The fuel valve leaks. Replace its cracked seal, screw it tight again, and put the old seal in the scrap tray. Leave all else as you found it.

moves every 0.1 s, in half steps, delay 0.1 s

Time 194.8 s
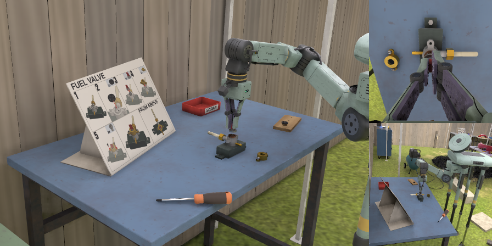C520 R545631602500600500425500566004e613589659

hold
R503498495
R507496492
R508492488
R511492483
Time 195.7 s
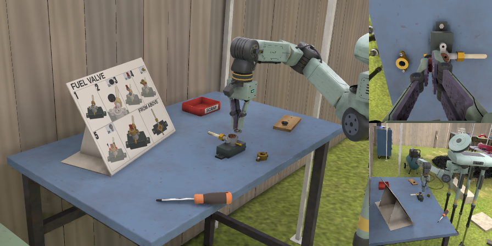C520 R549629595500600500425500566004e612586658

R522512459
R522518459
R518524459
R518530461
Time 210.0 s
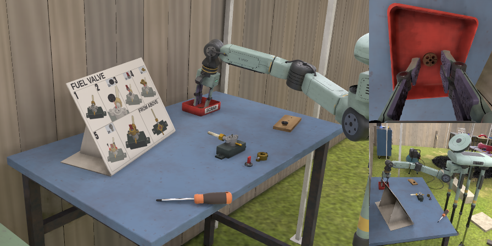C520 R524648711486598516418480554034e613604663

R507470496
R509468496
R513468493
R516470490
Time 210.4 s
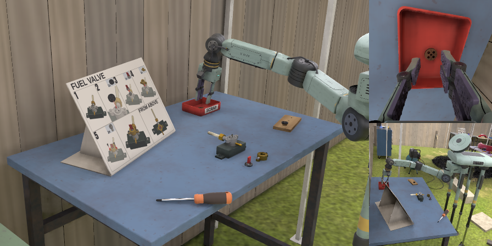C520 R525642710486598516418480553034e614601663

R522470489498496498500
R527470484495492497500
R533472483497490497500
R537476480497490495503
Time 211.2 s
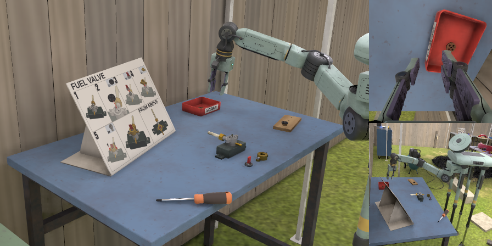C520 R539630702489599512412485544037e628595666

R568490465495490495500
R572494462495488495500e567508508
R575498459495488495500
R578502461495490495500e575496498
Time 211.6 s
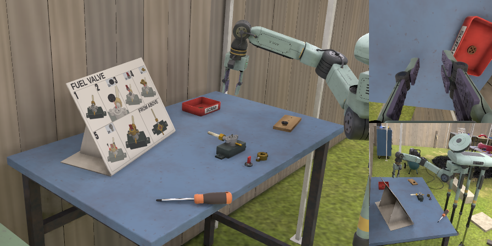C520 R554628694491599508408488537037e643594668

R579506459495490495500e578494493
R579508457495488495500e576496490
R579512457495488495500e580482481
R575514459495490495503e575482478
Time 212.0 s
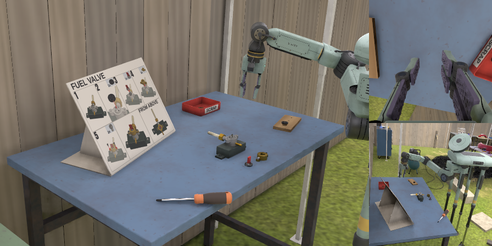C520 R571629684493600506405492529037e660594666

R573516460494490493503
R570518463495490495503
R564520466495490495500
R556520467497490495500
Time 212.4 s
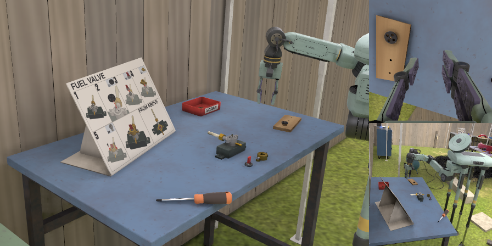C520 R587632676496600503403496522040e676593662

R547522472497492495500
R542522475495492497500e541500481
R535520480e537478474
R527520484500498498500
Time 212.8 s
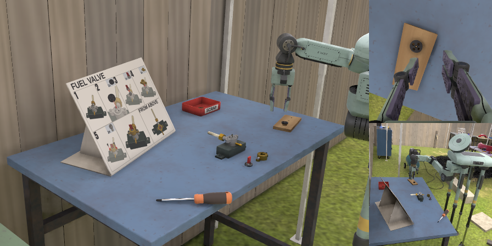C520 R598637669499600500401499515040e686595658

R520520488
R514520491
R509516494
R507514494
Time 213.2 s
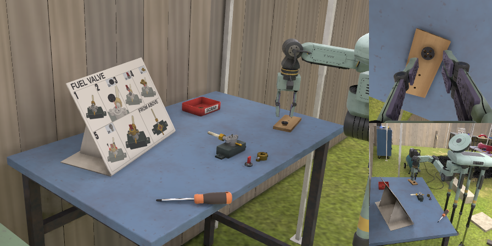C520 R603641666500600501401500514040e691594655

hold
hold
hold
R500504500
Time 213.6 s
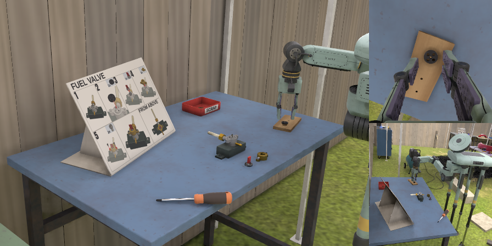C520 R603643665500600500401500515040e692595654

R500510498500500500497
R499514496
R497514497500500500496
R498514498
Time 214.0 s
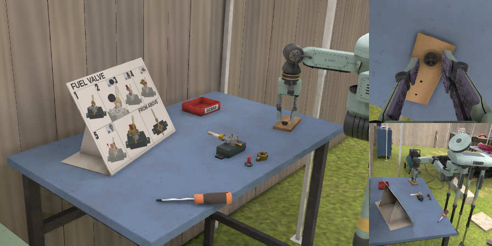C520 R603645665500600500401500515036e692596655

R500514498
R502512500
R500510500
hold
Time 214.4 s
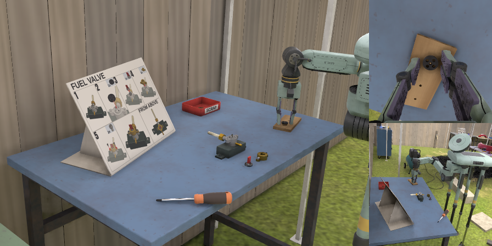C520 R603648665500600500401500515035e692597655

hold
R500500500500498500465
hold
hold
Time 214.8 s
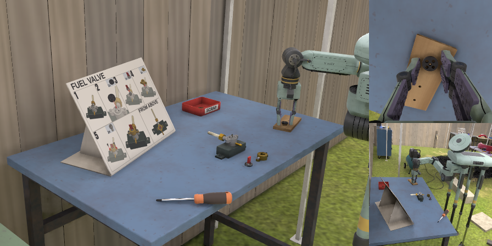C520 R603649665500600500401500514032e692597655

hold
hold
hold
hold
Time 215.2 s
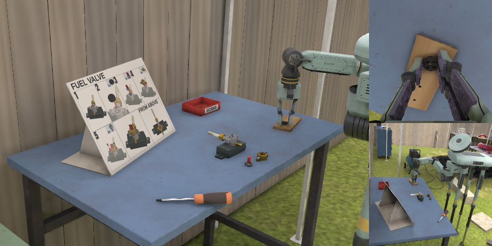C520 R603649665500600500401500514024e692598655

hold
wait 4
R500498500
hold
R500496500
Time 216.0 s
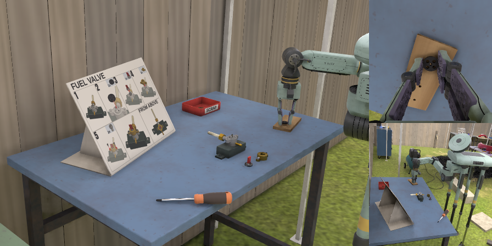C520 R603648665500600500401500514024e692597655

R500496500
R500494500
R500494500
R500492500
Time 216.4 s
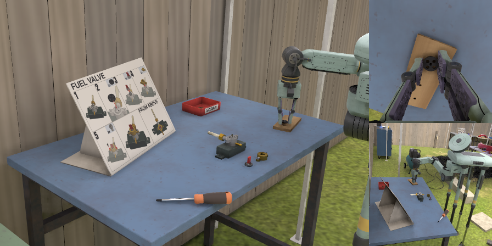C520 R603647665500600500401500514024e692597655

R500490500
hold
R500498500
hold
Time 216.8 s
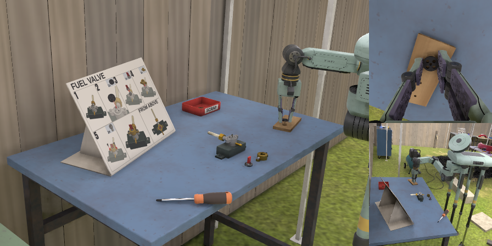C520 R603646665500600500401500514024e692596655

hold
R498494498
R495488495
R492484491500502500500
R490480490500504500500
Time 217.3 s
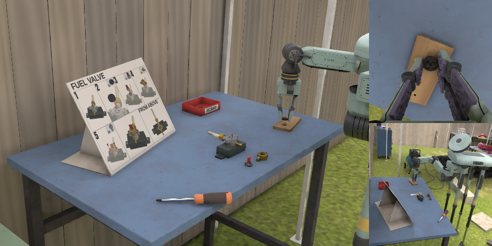C520 R602644664500600500401500514024e692595655

R486478484500506500500
R481478478498508500500
R476478472500510500500
R471476467500512500500
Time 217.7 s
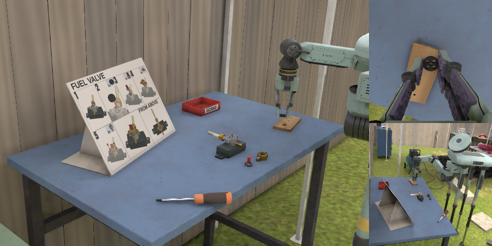C520 R599639660500600500402500519024e689592656

R465476460500512500500
R462478455498512500500
R456478448498514500500
R449480441500514500500e446478514
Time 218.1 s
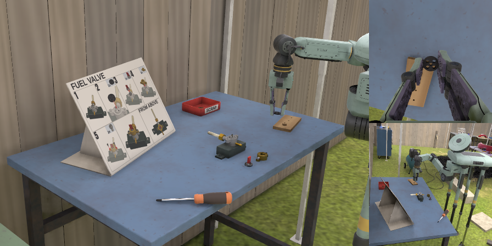C520 R591634651500600500404500529024e681586657

R446482438500514500500e434488518
R445484436498514500500e427500522
R443486434498516502500e421504521
R443488436500516502500e421496513
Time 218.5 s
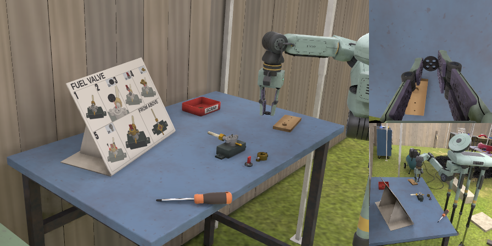C520 R579630637500600500408500539024e667582660

R441490435500516500500e412500511
R442494437500516500500e413496504
R444498440498514502500e420492497
R447500442498514502500e422504498
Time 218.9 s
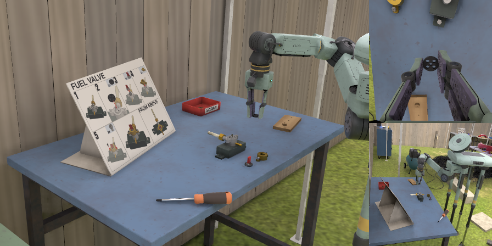C520 R565628623501600500414500550024e648581663

R450502447500516502500e425504494
R455504452500514500500e429508493
R460506455500514500500e431518494
R463508461498514500500e445512491
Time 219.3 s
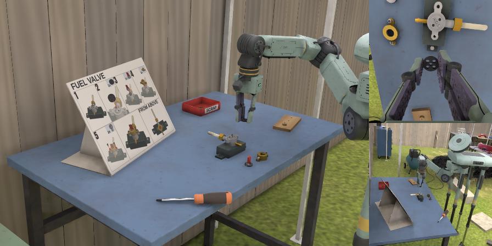C520 R555629612500600500420500560024e631581661

R469510470498512502500e461500488
R474510473500508502500
R479512478
R484514483
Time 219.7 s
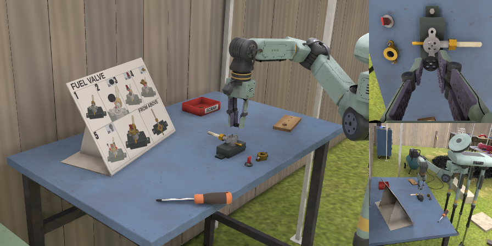C520 R548631605500600500425500566024e620583659

R487514488
R490512490
R494512493
R497512497
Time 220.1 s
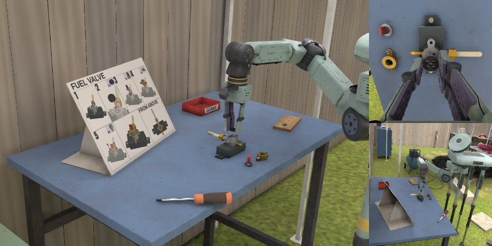C520 R545634602500600500424500566024e616583658

R498510498
R498508498
R500504500
hold
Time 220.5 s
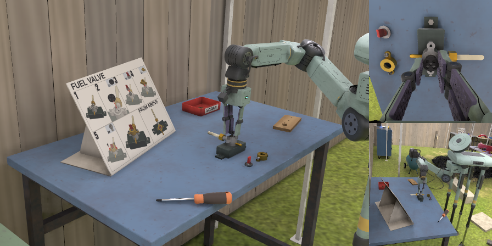C520 R545636602500600500424500566024e615584658

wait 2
R500502500
R500504500
R500506500
hold
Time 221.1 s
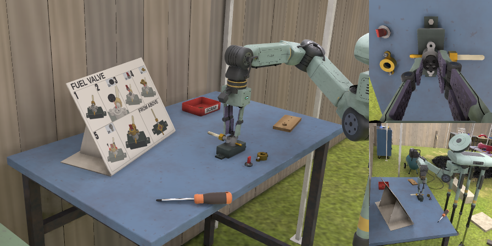C520 R545636602500600500424500565024e616584658

R500504500
R500504500
R500504500
R500504500
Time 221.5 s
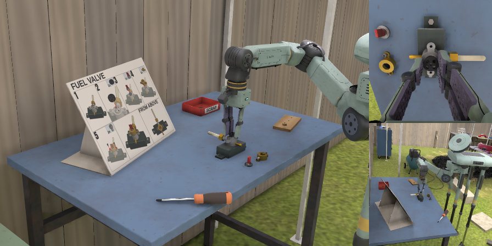C520 R545637602500600500424500565024e616584658

R500504500
R500504500
R498504500
hold
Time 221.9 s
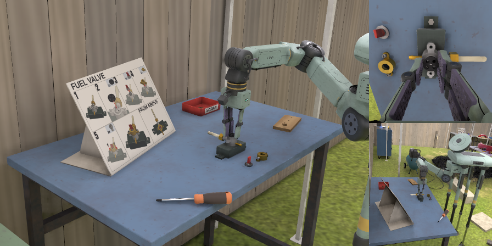C520 R545638602500600500424500566024e615585659

R500502500
R500504500
R500504500
R500504500
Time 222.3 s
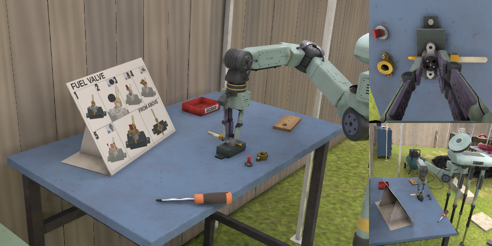C520 R545639602500600500424500566024e615585659

hold
R500506500
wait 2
R500508500
R500510498
hold
R500512498
hold
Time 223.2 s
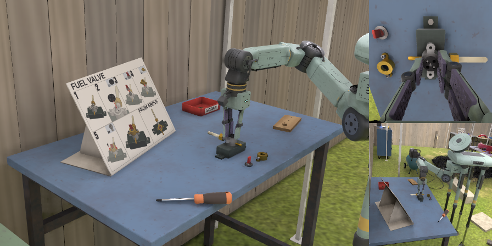C520 R545639602499600500425499566024e615585659

hold
R500510498
R500506498
R500502498
R500500498
R500498498
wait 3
R500500500
R500502500
hold
R500502500500502500515
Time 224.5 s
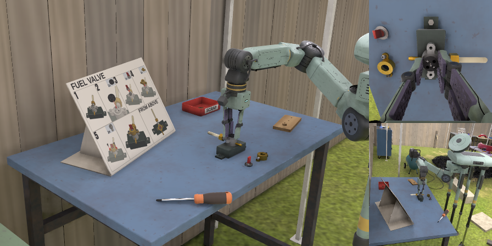C520 R545639602500600500424500565024e615585659

R500500500500502500512
hold
hold
hold
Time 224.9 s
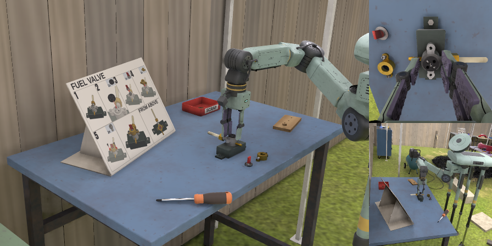C520 R545639602500600500425500566036e615585659

hold
R500490500
R500480500
R502474498
R503474497
